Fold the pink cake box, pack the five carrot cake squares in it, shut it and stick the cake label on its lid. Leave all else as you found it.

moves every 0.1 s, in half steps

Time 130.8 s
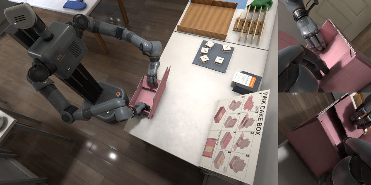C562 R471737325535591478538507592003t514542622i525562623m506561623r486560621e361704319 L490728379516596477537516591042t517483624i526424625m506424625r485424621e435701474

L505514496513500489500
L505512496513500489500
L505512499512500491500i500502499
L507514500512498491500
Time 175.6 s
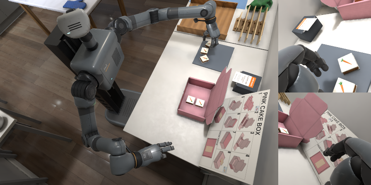C562 R494696264532594510590466526096t516487622i529606624m506607625r487540567e395713284 L588718441492600506449491586059t517491624i527416625m506416625r487460566e497681482

L523506588511466502500
L516504575511472502500
L509502545507484500500
L503500515
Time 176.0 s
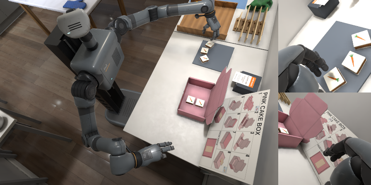C562 R495696264532594510590466526096t516487622i529606624m506607625r487540567e395713284 L592719457490599510433485573059t517491624i527416625m506416625r487460566e496679485

hold
hold
hold
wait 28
L516524484
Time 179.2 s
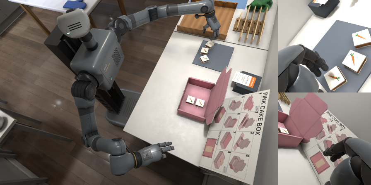C562 R494696264532594510590466526096t516487622i529606624m506607625r487540567e395713284 L592719457490599511433485573059t517491624i527416625m506416625r487460566e496679485

L532548470
L532558470
L523556481
L510552492
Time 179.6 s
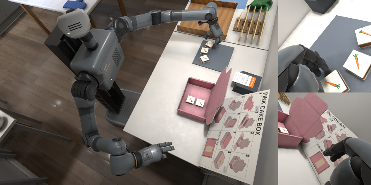C562 R495697264532594510590466526096t516487622i529606624m506607625r487540567e395713284 L598730451489599511433485573059t517491624i527416625m506416625r487460566e501683476

L500544500
L499528502
L502510501
hold
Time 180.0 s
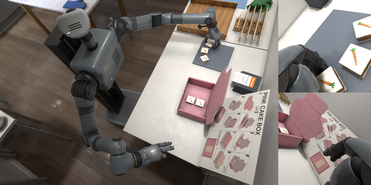C562 R494696264532594510590466526096t516487622i529606624m506607625r487540567e395713284 L598736452490599511433485573059t517491624i527416625m506416625r487460566e501685475

hold
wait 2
Lt500497500i500502500m500503500
Lt500492500i499508500m500509500
Lt500488500i499511500m500512500
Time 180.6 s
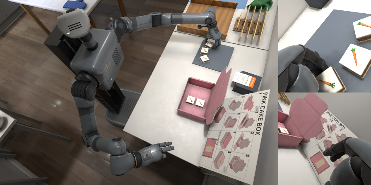C562 R494696264532594510590466526096t516487622i529606624m506607625r487540567e395713284 L598736451490599511433485573053t517488624i527419625m506420625r487460566e501685475

Lt500489500i499511500m500506500
Lt500501500i500501500m500501500
Lt500496499i500501499m500503498
Lt501492499i500503499m500505498r500500497
